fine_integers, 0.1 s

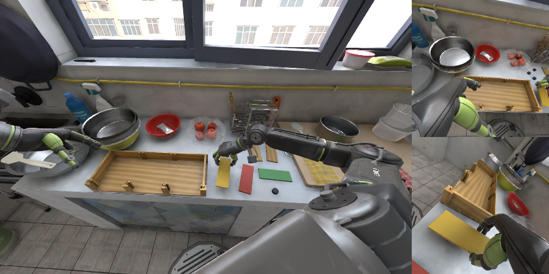R 399 -277 58, -1 0 -100, 59 81 -1, 50, tips 15 14 124, 24 79 125, 6 79 125, -10 43 56, -22 41 51. L 490 190 274, -41 -54 -74, -91 18 37, 96, tips 15 12 123, 24 -105 124, 6 -106 125, -10 -40 67, -21 -39 60. Base. Head -25 45. Camera 96 -35 613, 64 -30 -71, -42 -91 0
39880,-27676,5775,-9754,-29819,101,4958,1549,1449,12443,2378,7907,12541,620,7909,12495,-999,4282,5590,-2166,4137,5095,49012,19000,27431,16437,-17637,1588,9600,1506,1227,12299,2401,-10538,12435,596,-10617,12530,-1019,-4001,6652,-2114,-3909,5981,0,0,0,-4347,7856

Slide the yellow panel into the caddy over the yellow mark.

39869,-27695,5759,-9755,-29823,97,3461,1628,3564,12113,2339,6901,12360,594,6997,12295,-1032,4224,5609,-2092,4054,5156,50165,13916,27324,16534,-18128,753,9600,1501,1197,12309,2360,-10554,12429,552,-10619,12530,-953,-3984,6699,-2156,-3914,5971,-2,-13,6,-4343,7856
